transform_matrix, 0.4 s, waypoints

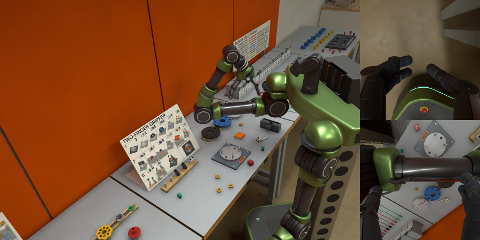R 238 -243 1161, 0 0 -100, 100 0 0, 126, tips 0 -75 146, 12 74 147, -12 74 147. L 452 338 422, 1 1 -100, 43 -90 0, 23, tips 0 19 143, 12 -21 145, -12 -21 145. Base. Camera 601 997 1883, -1 -83 -56, -99 8 -10
right matrix: 0.000 1.000 -0.002 0.238 1.000 0.000 0.000 -0.243 0.000 -0.002 -1.000 1.161; gripper: 0.126; thumb: 0.000 -0.075 0.146; index: 0.012 0.074 0.147; middle: -0.012 0.074 0.147
left matrix: 0.904 0.428 0.014 0.452 0.428 -0.904 0.010 0.338 0.017 -0.003 -1.000 0.422; gripper: 0.023; thumb: 0.000 0.019 0.143; index: 0.012 -0.021 0.145; middle: -0.012 -0.021 0.145
base: 0.000 0.000 0.000

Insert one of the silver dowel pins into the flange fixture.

right matrix: 0.000 1.000 -0.001 0.238 1.000 0.000 0.000 -0.243 0.000 -0.001 -1.000 1.161
left matrix: 0.867 0.498 -0.003 0.453 0.498 -0.867 -0.001 0.331 -0.003 -0.001 -1.000 0.417; gripper: 0.032; thumb: 0.000 0.026 0.145; index: 0.012 -0.024 0.146; middle: -0.012 -0.024 0.146
